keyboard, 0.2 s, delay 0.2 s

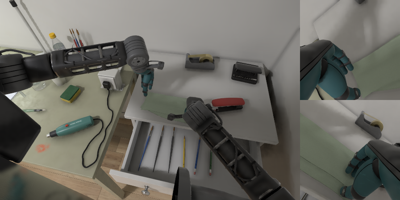R 129 645 391, 1 100 7, 22 -7 97, 29, tips 15 22 125, 21 66 125, 4 67 125, -12 67 121. L -42 570 473, -8 94 -33, -21 -34 -92, 40, tips 15 -19 124, 21 -74 125, 4 -75 125, -12 -75 122. Base. Camera 1523, -4 80 59, 100 5 0

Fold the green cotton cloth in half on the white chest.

R> s1 i1 x13 thumb 1 5 -2 index 0 -4 -1 middle 0 -2 -1 ring 0 -5 0
